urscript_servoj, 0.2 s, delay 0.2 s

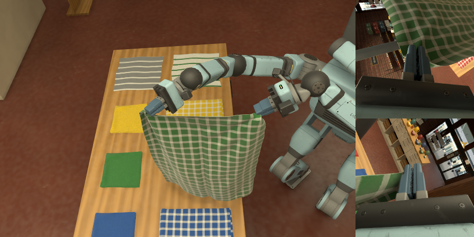R joints 115 26 -75 41 55 -42 140, 894 -387 665, 100 -6 -7, 4 -44 90, 2. L joints 122 -2 -68 57 74 -67 112, 664 -140 659, 75 -51 -43, -25 39 -89, 2. Torso joints 272. Camera 1197 166 1433, -35 -49 -80, -72 69 -10
servoj([2.0040, 0.4557, -1.3017, 0.7147, 0.9604, -0.7377, 2.4518]) # right
rq_move(249) # right
servoj([2.1206, -0.0289, -1.1940, 0.9878, 1.2924, -1.1766, 1.9542]) # left
rq_move(250) # left
set_torso([0.272])

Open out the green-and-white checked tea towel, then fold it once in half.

servoj([1.9615, 0.4397, -1.2958, 0.7193, 0.8215, -0.5664, 2.5725]) # right
rq_move(247) # right
servoj([2.1067, 0.0053, -1.2013, 0.9985, 1.2592, -1.1536, 1.9315]) # left
rq_move(247) # left
